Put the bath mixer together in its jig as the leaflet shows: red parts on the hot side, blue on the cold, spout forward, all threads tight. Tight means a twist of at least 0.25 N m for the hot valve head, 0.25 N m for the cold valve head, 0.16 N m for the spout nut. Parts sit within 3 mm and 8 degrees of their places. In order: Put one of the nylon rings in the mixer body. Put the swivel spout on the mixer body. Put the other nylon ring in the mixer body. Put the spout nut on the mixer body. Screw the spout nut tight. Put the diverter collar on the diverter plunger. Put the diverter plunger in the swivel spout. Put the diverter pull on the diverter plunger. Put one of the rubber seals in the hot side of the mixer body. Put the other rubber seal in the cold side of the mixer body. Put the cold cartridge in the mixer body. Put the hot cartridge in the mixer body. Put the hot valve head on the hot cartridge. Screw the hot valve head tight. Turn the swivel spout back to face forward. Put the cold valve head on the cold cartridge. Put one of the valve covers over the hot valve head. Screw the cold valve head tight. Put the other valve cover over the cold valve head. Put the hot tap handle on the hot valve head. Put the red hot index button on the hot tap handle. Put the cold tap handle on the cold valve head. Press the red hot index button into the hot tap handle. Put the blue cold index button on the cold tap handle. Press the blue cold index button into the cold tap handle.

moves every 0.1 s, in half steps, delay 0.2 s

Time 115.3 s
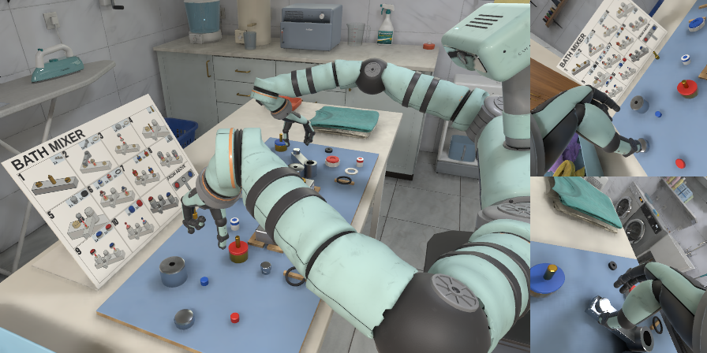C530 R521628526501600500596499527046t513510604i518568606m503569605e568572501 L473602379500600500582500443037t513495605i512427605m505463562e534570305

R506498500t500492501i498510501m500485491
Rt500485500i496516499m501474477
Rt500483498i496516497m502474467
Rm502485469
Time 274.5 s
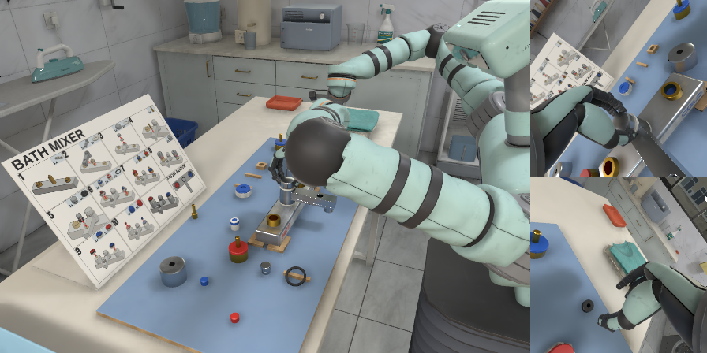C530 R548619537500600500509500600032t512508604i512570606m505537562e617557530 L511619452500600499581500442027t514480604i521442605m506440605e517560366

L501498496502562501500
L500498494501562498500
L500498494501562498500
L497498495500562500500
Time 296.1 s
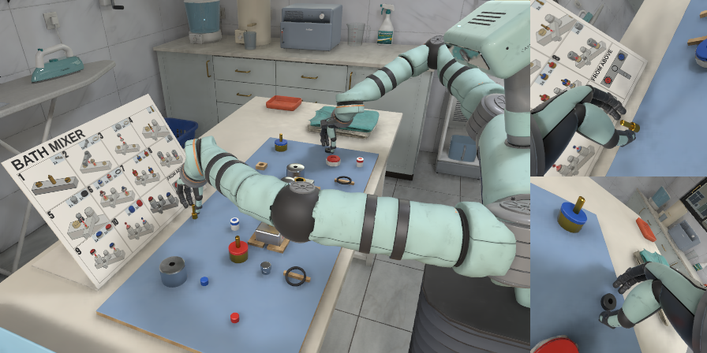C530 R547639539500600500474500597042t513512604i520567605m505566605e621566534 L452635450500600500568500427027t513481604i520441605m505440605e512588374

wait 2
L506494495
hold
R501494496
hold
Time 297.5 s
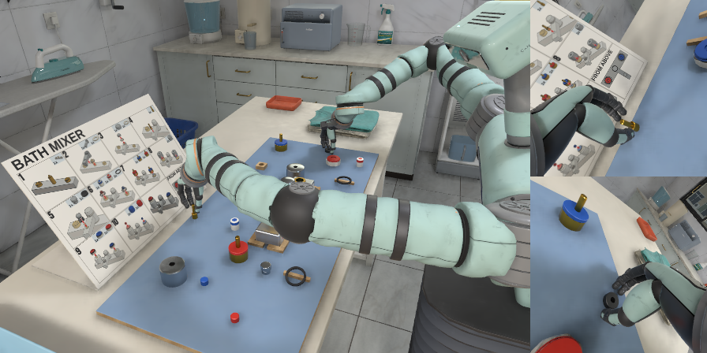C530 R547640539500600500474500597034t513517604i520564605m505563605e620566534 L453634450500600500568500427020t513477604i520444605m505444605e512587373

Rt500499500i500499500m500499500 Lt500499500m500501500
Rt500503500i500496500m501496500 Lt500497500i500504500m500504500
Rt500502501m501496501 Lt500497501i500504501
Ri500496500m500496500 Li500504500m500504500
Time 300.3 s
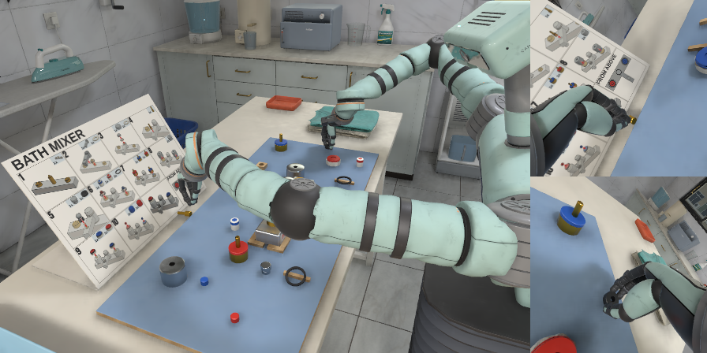C530 R547637539500600500474500597017t513525605i520555605m505554605e622565534 L453631450500600500568500427000t513459602i519459605m505458604e512586373

hold
R503496497t500512496
Lt501499500i501496501m500503498
Lt500516504i501482504m499509486
Lt498532504i498468503m499510472
Lt498539502i495463499m500504465
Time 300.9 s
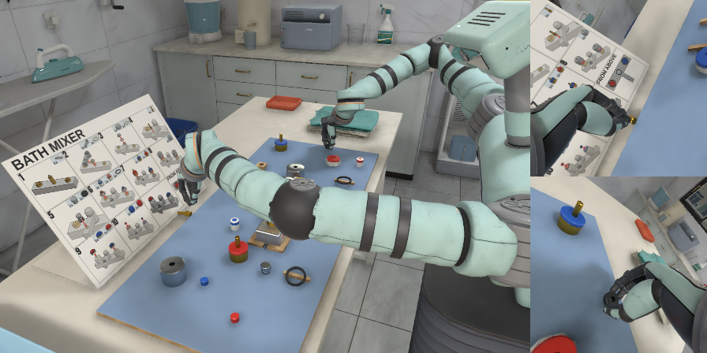C530 R547637539500600500474500597017t513525604i520555605m505554605e622565534 L453631450500600500568500427000t513460603i520456606m505458603e512586373

Lt500533499i493471496m501498475
Lt501524496i494482495m501497489
Li497492497
Lm500498497
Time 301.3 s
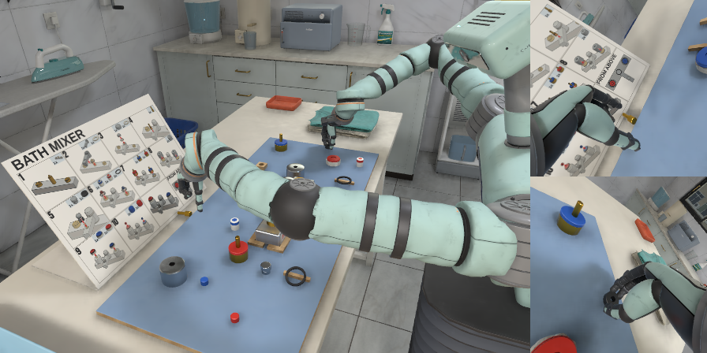C530 R547637539500600500474500597017t513525604i520555605m505554605e622565534 L453631450500600500568500427047t512501606i515416606m505465566e512586373

hold
L503496497501508504500t500498501i499500500
L502498499503520509500t500498501
L502500499504530514500t500494501i500502500
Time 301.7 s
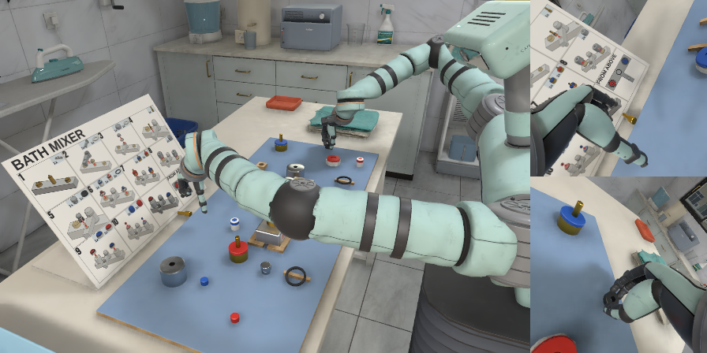C530 R547637539500600500474500597017t513525604i520555605m505554605e622565534 L453631450500600500568500427058t513510603i513414605m505464563e512586373

L502500499505532518500t500490502i500507502m500500499
L502500499505532518500t500495500i500504500m501500500
L502500499503532518500t500495501i500505501
L502500499501532517500t500488501i500513501m500500498
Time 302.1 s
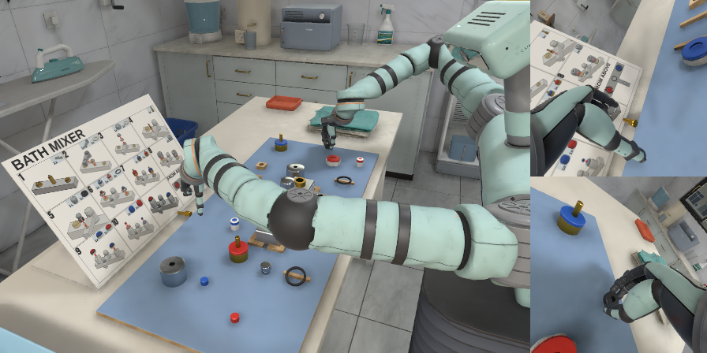C530 R547637539500600500474500597017t513525604i520555605m505554605e622565534 L453631450490599503552508415051t513504605i513417606m505463562e511589369

L502500499501532517500t500498499i500497498m500500501
L502500499501532519500t500501499i500498498
L502502499499530518500t500502499i500497498
L502500501496530520500t500498500i500501498
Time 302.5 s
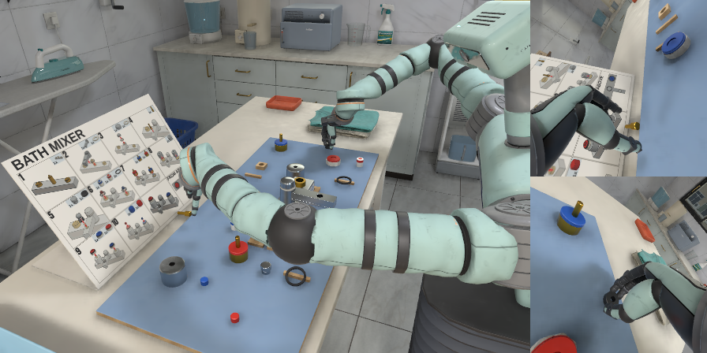C530 R547637539500600500474500597017t513525604i520555605m505554605e622565534 L452632450476597509524515404037t513495605i513427608m505463562e511594366

L502502501496530520500t500497500i500504499
L502502499496530520500t500492499i500507499
L502502499494530521500t500495500i500504500m500500499
L502500499494530521500t501485499i501513499m500500497
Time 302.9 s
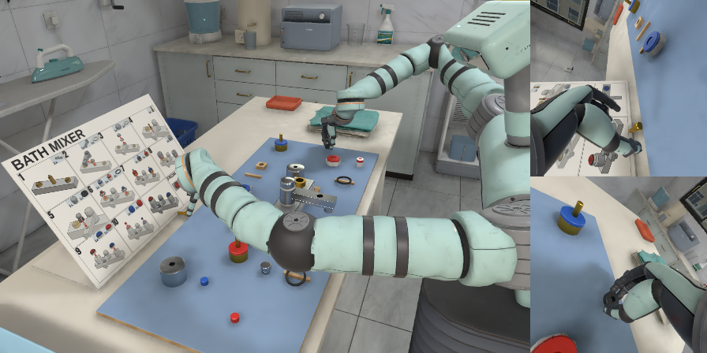C530 R547637539500600500474500597017t513525604i520555605m505554605e622565534 L451633451466593513502515401037t513495605i513428606m505463563e511597367

L502500499494528521500t500498500i500504500m499500500
L502502499492528521500t500497500i500505500m500500501
L502504501491528522500t499497500i499502500
L499506502493520517500t500496500
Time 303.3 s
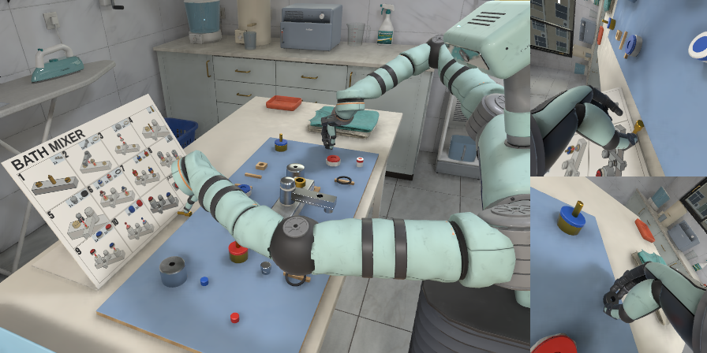C530 R547637539500600500474500597017t513525604i520555605m505554605e622565534 L451634451455587518477509403021t513485604i513439605m505463561e511599368

L498510499496508507500t500498500i500501500
L496514501499502502500t500494499i501507499m500500499
L493516502t500498500i500501500m499500500
L496512501t500497499i500503499
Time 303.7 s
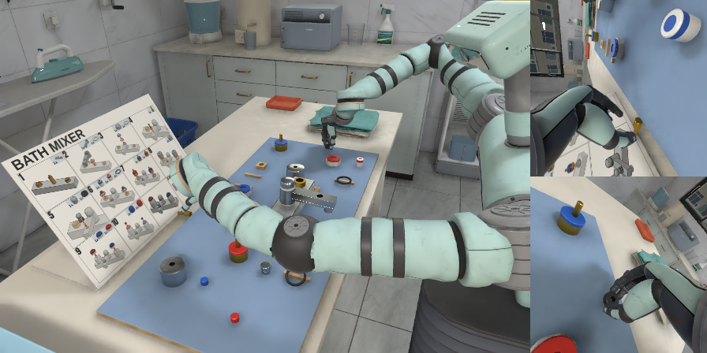C530 R547637539500600500474500597017t513525604i520555605m505554605e622565534 L450636452448583521463500407018t513483604i512440605m506463562e512600371

Lt500501500i500497500m500500501
L503498497
hold
hold
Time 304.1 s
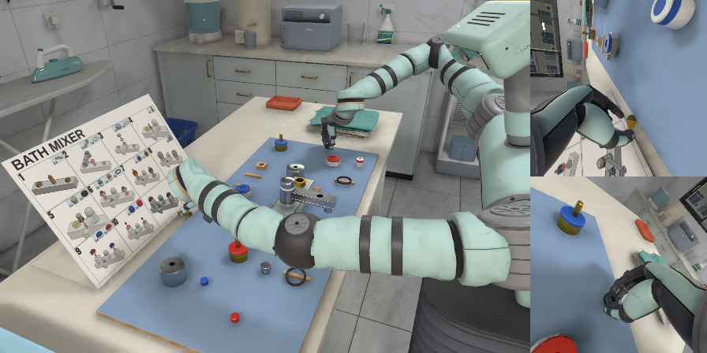C530 R547637539500600500474500597017t513525604i520555605m505554605e622565534 L448639453448583521462500407014t513480604i513443605m505463562e513602374

L502502499t500499500i500501500
L502508499t500493499i500506499m500500498
L502510499t500498500i500502500m500500499
L503510497t501493499i501506499
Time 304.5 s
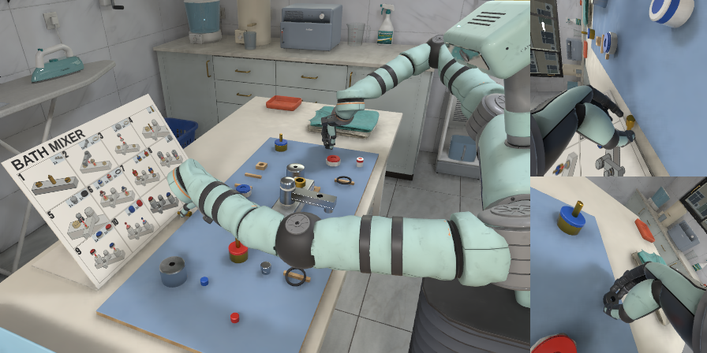C530 R547637539500600500474500597017t513525604i520555605m505554605e622565534 L448641453448583521463500407013t513479604i513442605m505463562e513602375

L505504497t500502501i500499501m500500501
Lt500496499i500504499
Lt500503501i499497501
hold
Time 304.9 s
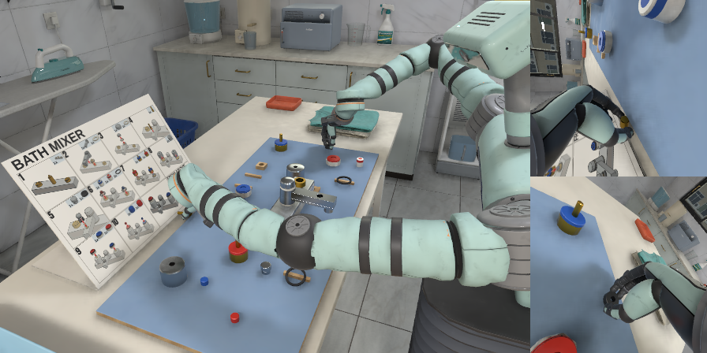C530 R547637539500600500474500597017t513525604i520555605m505554605e622565534 L448643453448583521463500407009t513476604i514445605m505463562e513603375

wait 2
Lt500497500i500503500
Lt500494500i500506500
hold
Lt500495500i501506500
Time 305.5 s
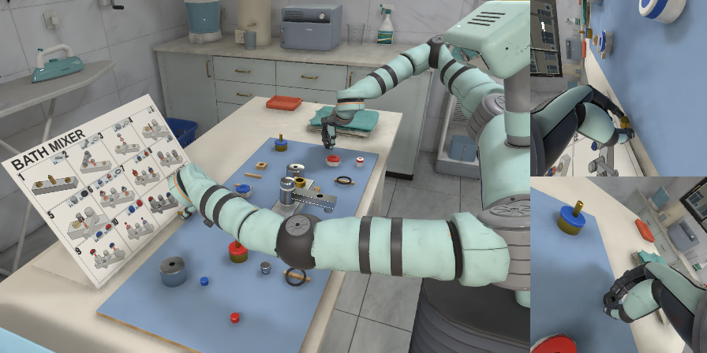C530 R547637539500600500474500597017t513525604i520555605m505554605e622565534 L448642453448583521463500407010t513476605i513444606m505463562e513603376

Lt500495500i501506500
Lt500498499i500503499
Lt500495498i500506498m500500498
L503494497m500500497
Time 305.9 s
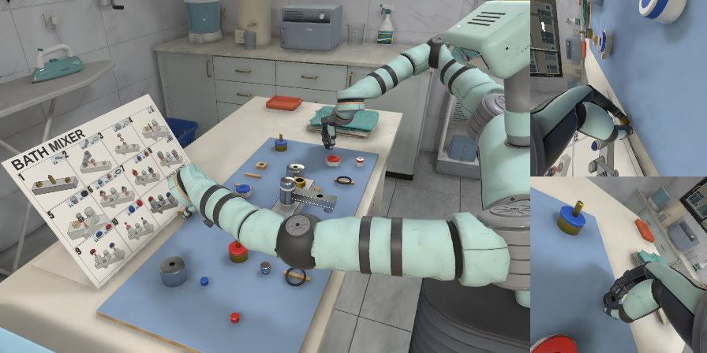C530 R547637539500600500474500597017t513525604i520555605m505554605e622565534 L448642453448583521463500407003t513472605i513449606m505463562e513603376

Lt500493498i501507498
Lm500500497
hold
hold
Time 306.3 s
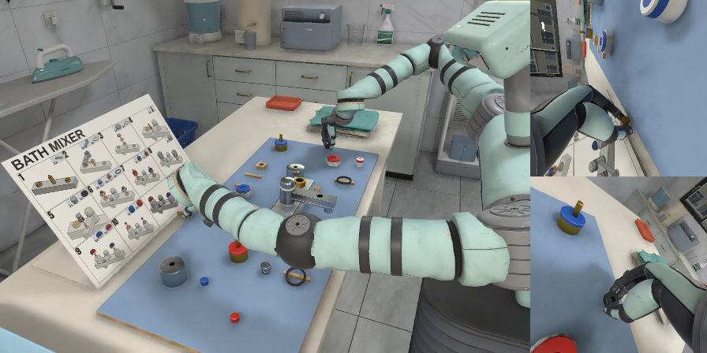C530 R547637539500600500474500597017t513525604i520555605m505554605e622565534 L448642453448583521463500407003t513472604i513450606m505463560e513603376

Lm500500498
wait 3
L506490495
Rt501511497i499492497 L506484495
L510480493e495488490
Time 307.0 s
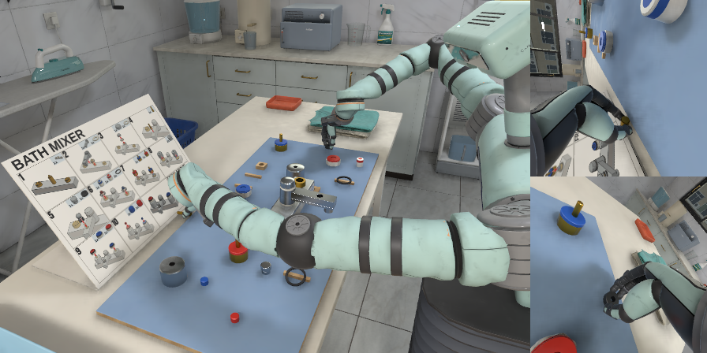C530 R547637539500600500474500597017t513525604i520555605m505554605e622565534 L448642453448583521463500407003t513472604i513450606m506463556e513603375

L517478491
L525486486
L527492485
L529496486
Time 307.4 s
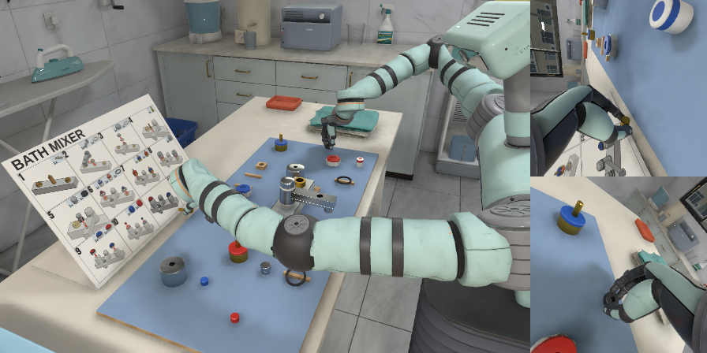C530 R547637539500600500474500597017t513524604i520554604m505553605e622565534 L450638452448583521463500407003t513472604i513450606m506463556e512601369

L529498488
L519500491
L508498494
hold
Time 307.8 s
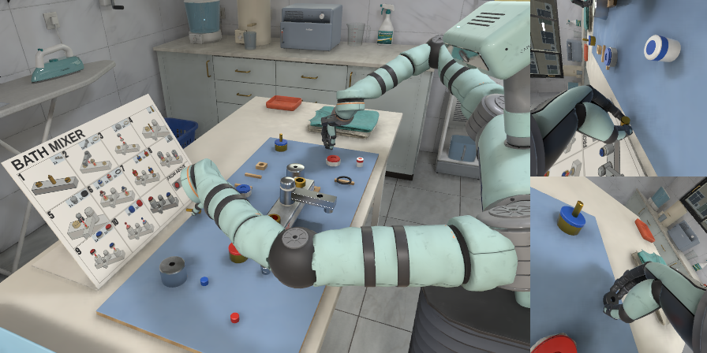C530 R547637539500600500474500597017t513524604i520554604m505553605e622565534 L456639450448583521463500407003t513472604i513450606m506463556e511601362

hold
hold
hold
L502494499
L500494500
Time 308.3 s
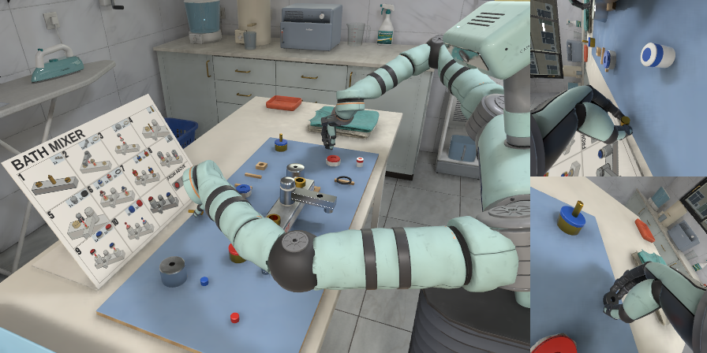C530 R547637539500600500474500597017t513524604i520554604m505553605e622565534 L456639450448583521463500407003t513472604i513450606m506463556e511601362

hold
Lt502493498m500500499
hold
hold
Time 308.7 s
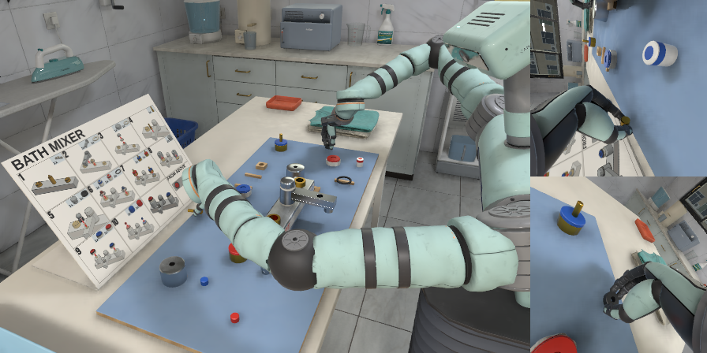C530 R547637539500600500474500597017t513524604i520554604m505553605e622565534 L456638450448583521463500407003t513472604i513450606m506463556e511601362

L502496492501484496500
L501492488500470492500
L502490486501466490500
L504490487500464492500
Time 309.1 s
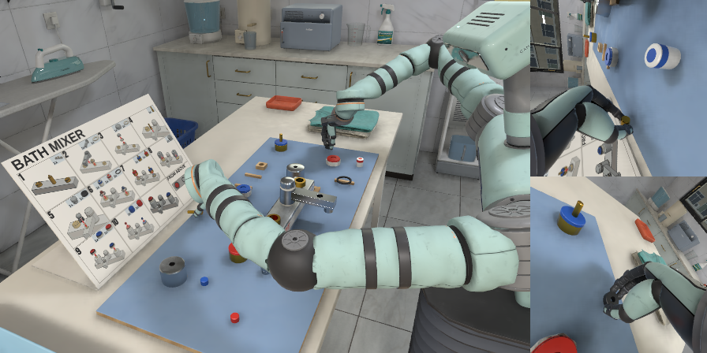C530 R547637539500600500474500597017t513524604i520554604m505553605e622565534 L456638449448584517470501404003t514472604i513450606m506463556e511601362

L505490485500464494500t500494499
L506494485498464493500
L506494487497462495500
L505492489499462496500
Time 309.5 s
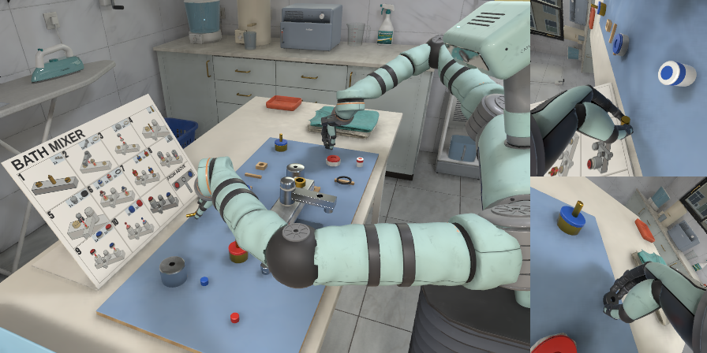C530 R547637539500600500474500597017t513524604i520554604m505553605e622565534 L456637446451587503497502400003t514472605i513450606m506463556e510596358

L503492488499464498500
L504494487498464499500
Ri499494499 L504494487498464501500
L505492485497462503500e501486519
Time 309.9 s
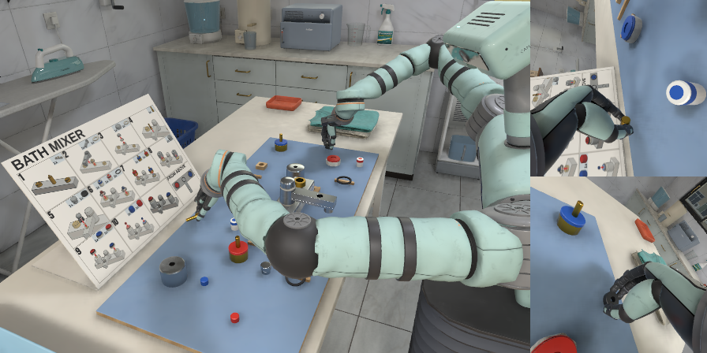C530 R547637539500600500474500597017t513524604i520554604m505553605e622565534 L457636443455588486529500404003t514472605i513450606m506463556e510591359

L504492487497462503500
L504494487497464503500
L504496487496464507500
L503500488496466507500
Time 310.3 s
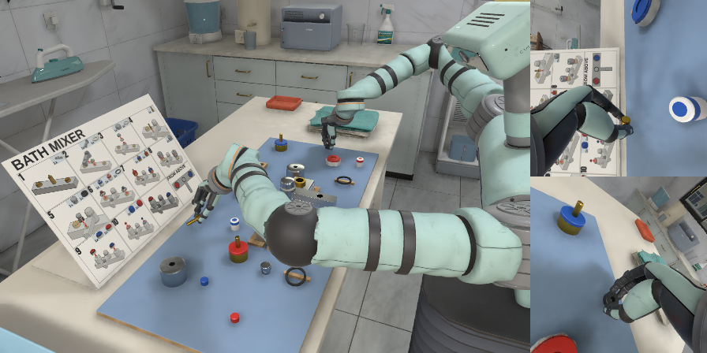C530 R547637539500600500474500597017t513524604i520555605m505553605e622565534 L458636440459587472555499416003t514472605i513450606m506463556e510588363

L503504490499478504500
L503510490500490500500
L503514488501494498500
L503516490502496499500
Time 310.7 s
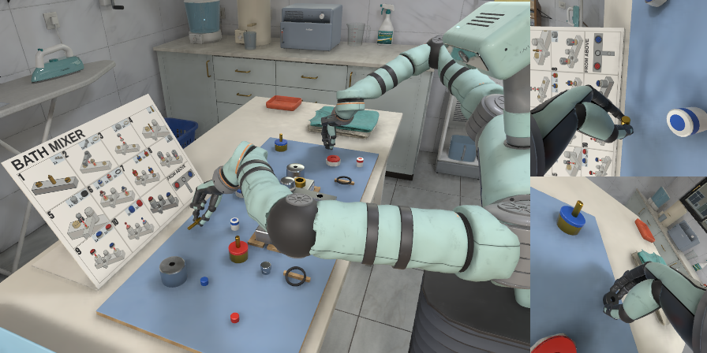C530 R547637539500600500474500597017t513524604i520555605m505553605e622565534 L458637438461585464568500427003t514472605i513450606m506463556e510588366

hold
L503500497
Lt499493498
hold
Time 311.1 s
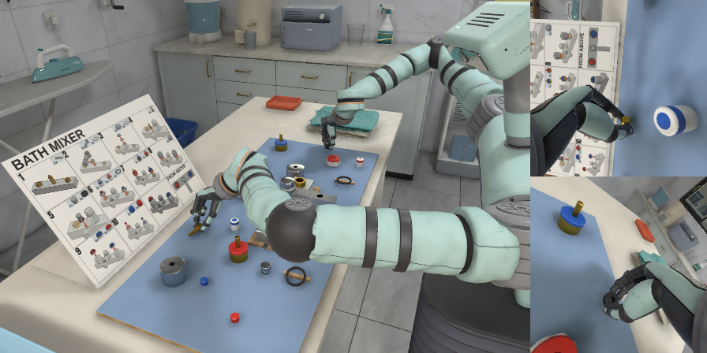C530 R547637539500600500474500597017t513524604i520555605m505553605e622565534 L458640437463586464570500429003t514472605i513450606m506463556e510590365

hold
L501498496
hold
L502500499
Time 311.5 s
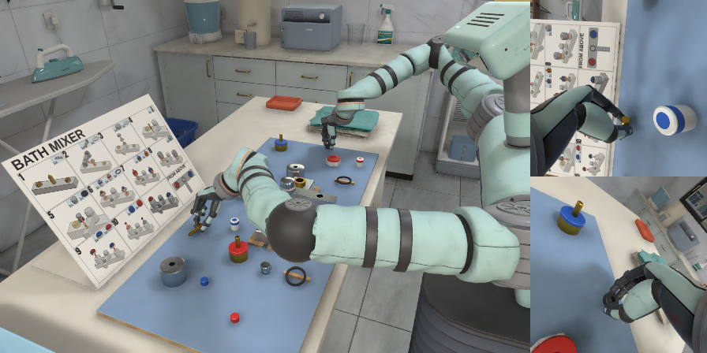C530 R547637539500600500474500597017t513524604i520555605m505553605e622565534 L458640437463586464570500429003t513472605i513450606m506463556e510590365

hold
hold
Lt501495499i501505499
Lt500498500i500502500
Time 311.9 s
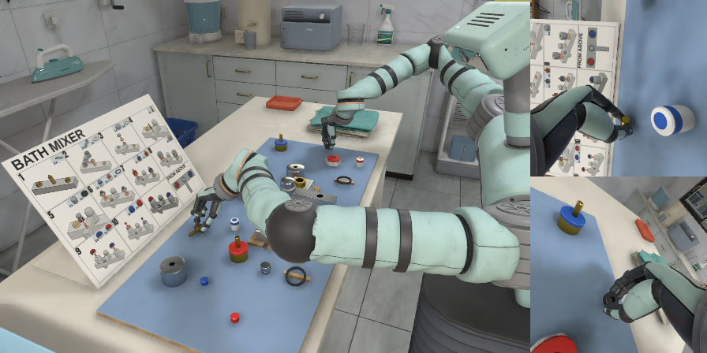C530 R547637539500600500474500597017t513524604i520555605m505553605e622565534 L458640437463586464570500429003t513472605i513450606m506463556e510590365

Lt500501500i500499500
Lt500501500
Lt500502499i500498499
Lt500502500
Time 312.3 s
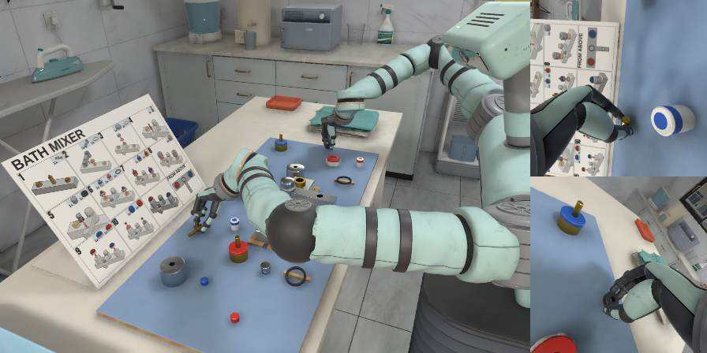C530 R547637539500600500474500597017t513524604i520555605m505553605e622565534 L458640437463586464570500429005t513474605i513449606m506463556e510590365

hold
Lt501500500m500500502
Lt500502499i500497500m500500504
Lt500505499i500494500m500500504
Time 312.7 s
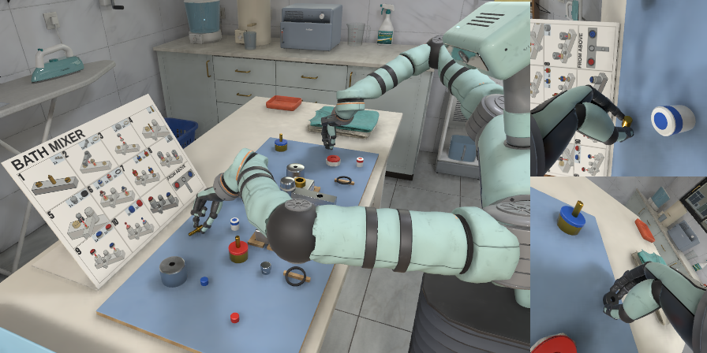C530 R547637539500600500474500597017t513524604i520555605m505553605e622565534 L458640437463586464570500429007t513475605i513447605m506463556e510590365

Lm500500504
Lt500504500
hold
Lm500500501
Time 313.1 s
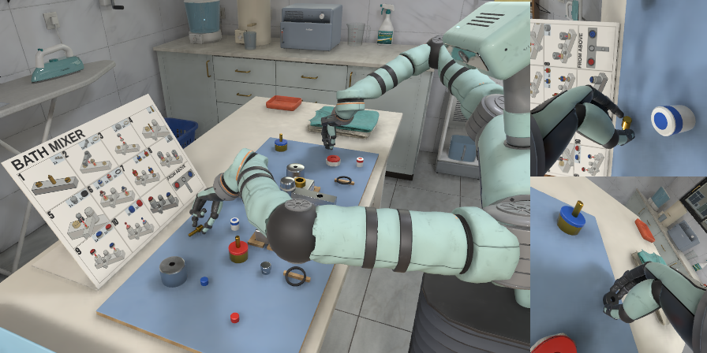C530 R547637539500600500474500597017t513524604i520555605m505553605e622565534 L458640437463586464570500429015t513480604i513441605m506463561e510590365

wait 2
L499492496509498490500
L498490493521498479500
L498492493524500476500
L498494493524500476500
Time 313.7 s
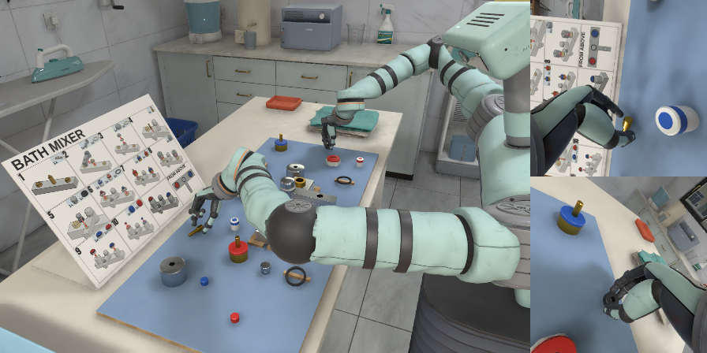C530 R547637539500600500474500597017t513524604i520555605m505553605e622565534 L458640437468589468570500429016t513481604i513441605m506463562e510590364

L498496493526500476500
L496496493526500476500
L497496495524500474500e501508488
L497496495524500474500
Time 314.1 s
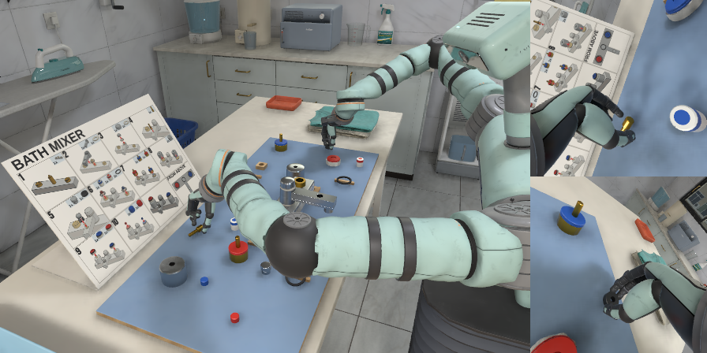C530 R547637539500600500474500597017t513524604i520555605m505553605e622565534 L458639437488598488570500429016t513481604i513441605m506463562e510592358

L499496496526500476500
L500498494526500476500
L498496493524500476500
L496496493524500476500
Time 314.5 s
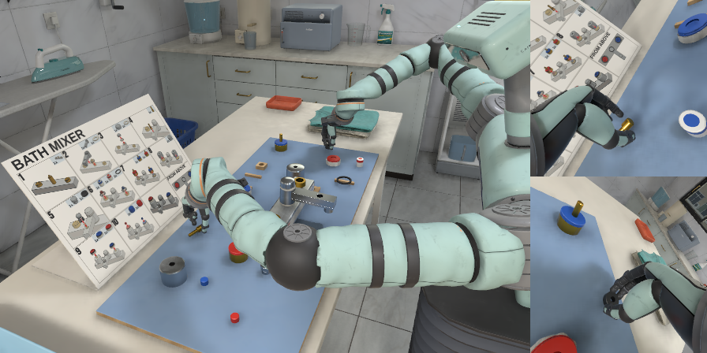C530 R547637539500600500474500597017t513524604i520555605m505553605e622565534 L458639437507600507570500429016t513481604i513441605m506463562e510595354

L498498493526500476500
L500498494526500476500
L499500496524500476500
L499502496524500476500
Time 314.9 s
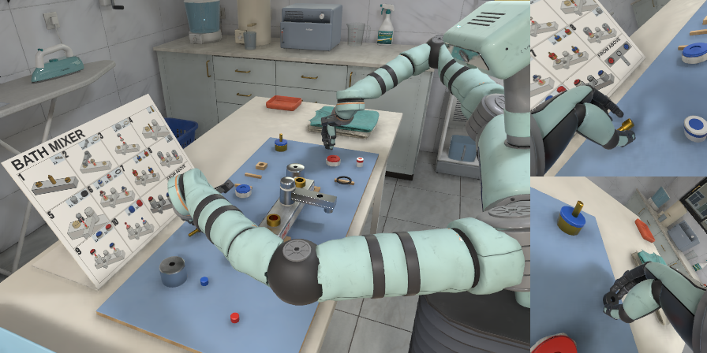C530 R547637539500600500474500597017t513524604i520555605m505553605e622565534 L457639436525593525570500429016t513481604i513441605m506463562e510600353

L500500494524500476500
L500500494524500476500
L500502494524500476500
Rt502512497i499493498m501496499 L499500496523500478500
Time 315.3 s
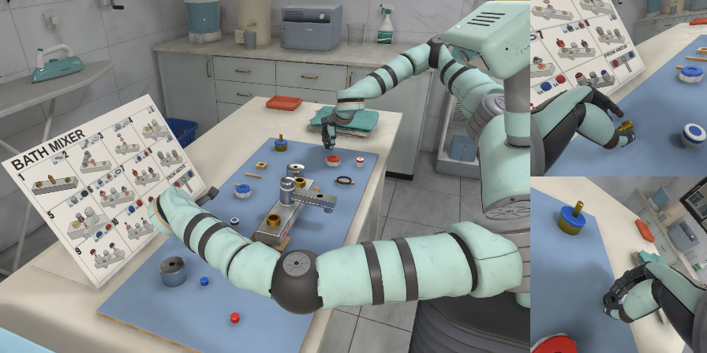C530 R547637539500600500474500597017t513524604i520555605m505553605e622565534 L457639436540583539570500429016t513481604i513441605m506463562e511604354

L501500496514500487500
hold
hold
hold
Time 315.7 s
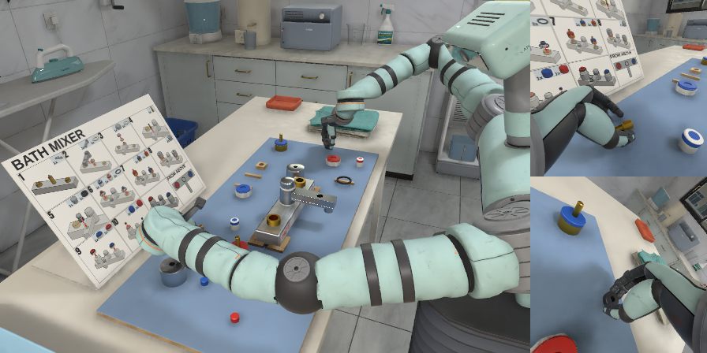C530 R547637539500600500474500597017t513524604i520555605m506554605e622565534 L456639435550571549570500429016t513481604i513441605m506463562e512609358

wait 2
L504498499t500498500i500502500
Lt500495499i500504499m500500498
L506500502t500499500i499500500m500500501
L506502502t500497500i500503500m499500500
Lt500500501i500500501m500500501
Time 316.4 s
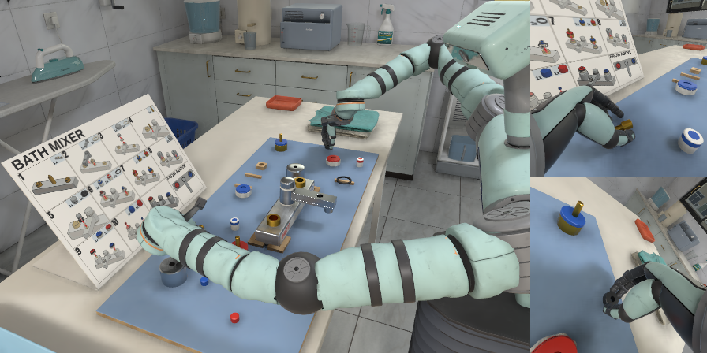C530 R547637539500600500474500597017t513524604i520555605m506554605e622565534 L456640435550571549570500429013t513479604i513443605m506463561e512609358

Lt500498500i500502500
Lt500501500i500499500m500500501
hold
Li500499500
hold
L505496497
hold
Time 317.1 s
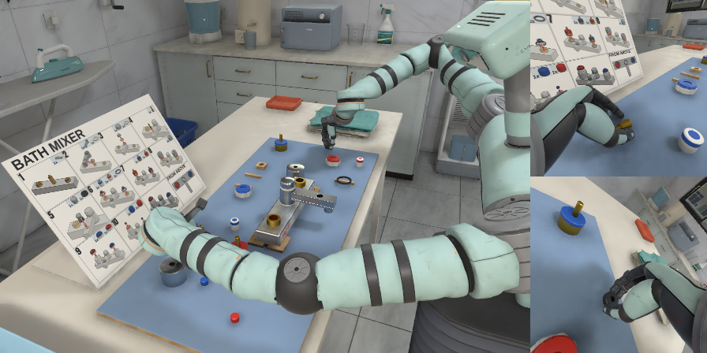C530 R547637539500600500474500597017t513524604i520555605m506554605e622565534 L457640436550571549570500429012t513478604i513443605m505463563e512609358

hold
hold
L505498497
L504498495t500498500i500502500
Lt500496500i500505500
